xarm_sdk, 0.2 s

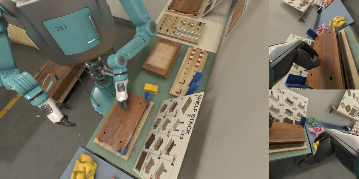R 433 -163 221, -1 25 -97, 100 -1 -1, 47, tips 16 4 125, 16 89 125, 6 44 74. L 450 82 149, 18 4 -98, -94 31 -16, 12, tips 14 -30 124, 24 -59 125, 6 -57 125. Base. Camera 719 62 808, -43 13 -89, 41 91 -6
right.set_servo_cartesian([433.0, -162.8, 221.2, -179.2, -14.4, 89.2])
right.set_gripper_position(415)
right.move_thumb(15.7, 4.5, 124.6)
right.move_index(15.5, 89.2, 125.1)
right.move_middle(5.9, 43.5, 74.1)
left.set_servo_cartesian([450.0, 82.4, 149.4, -170.5, 5.2, -107.3])
left.set_gripper_position(109)
left.move_thumb(14.4, -30.5, 124.2)
left.move_index(23.7, -58.7, 125.5)
left.move_middle(5.9, -56.8, 124.7)
base.move(0.0, 0.0, 0.0)

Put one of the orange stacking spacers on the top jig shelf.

right.set_servo_cartesian([432.9, -162.9, 221.2, -179.2, -14.4, 89.2])
right.set_gripper_position(414)
right.move_thumb(15.8, 4.3, 124.6)
right.move_index(16.4, 89.0, 125.5)
right.move_middle(5.9, 43.5, 73.8)
left.set_servo_cartesian([486.3, 50.0, 149.4, -170.4, 4.7, -112.2])
left.set_gripper_position(0)
left.move_thumb(15.7, -40.0, 122.0)
left.move_index(22.6, -52.9, 123.7)
left.move_middle(5.8, -54.1, 123.4)
base.move(0.0, -0.1, 0.0)
